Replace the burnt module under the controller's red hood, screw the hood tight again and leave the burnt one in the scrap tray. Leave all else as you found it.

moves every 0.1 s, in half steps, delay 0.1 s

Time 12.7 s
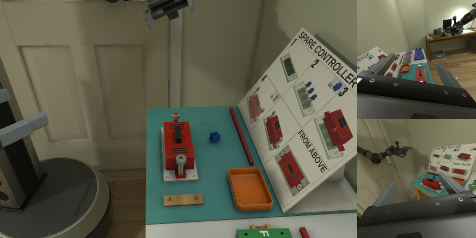C537 R439570350561507579579496439110e341524314 L496564446509507401408539495110e438568548

hold
B505500497
B517500489
B532499479
R508504497 B545499470
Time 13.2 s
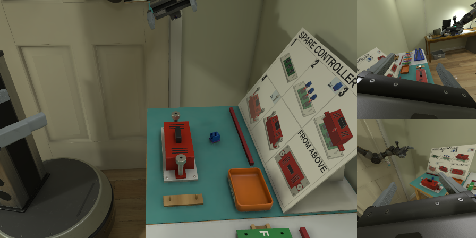C537 R440570348563507577578495437110e342524314 L499564443507507400408539497110e442568547

B552498467
L506504496 B555498464
B551498467
B542499474
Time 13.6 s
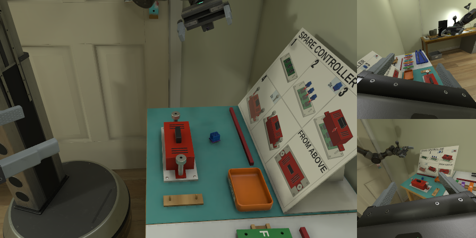C537 R451571334571507570571496429110e347524312 L520565423496507400408538507110e471568533

B528499483
R496496505 B513500492
hold
L492494507
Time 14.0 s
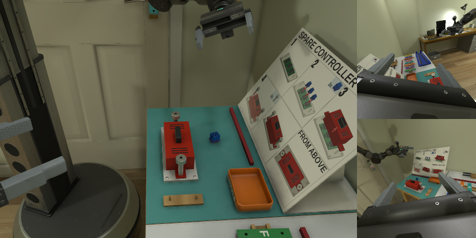C537 R456571328574507567568496427110e351524310 L528565413491507401408538511110e487568524

hold
hold
hold
L510510511514496508494e514486522
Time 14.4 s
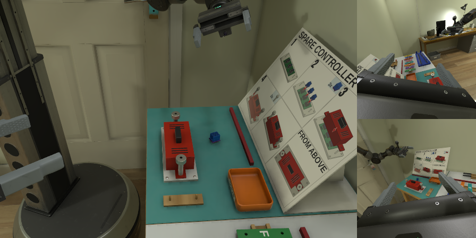C537 R455570329574507567568496427110e351524310 L527564414492507401408539510110e487568525

L514516526526494516487e524474533
L517518534531490519500e524472529
L518520532530490520486
L521522532533488519500
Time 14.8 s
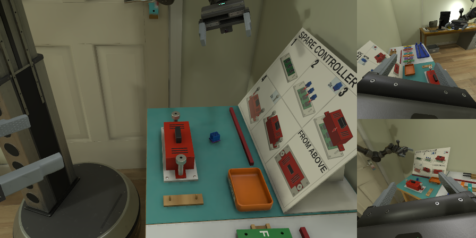C537 R454570329574507567568496427110e351524310 L530568420495524403404526511091e490564529

L522520530531486519493
L521518532529484518500
L521518532530484516493
L520518533530482516500
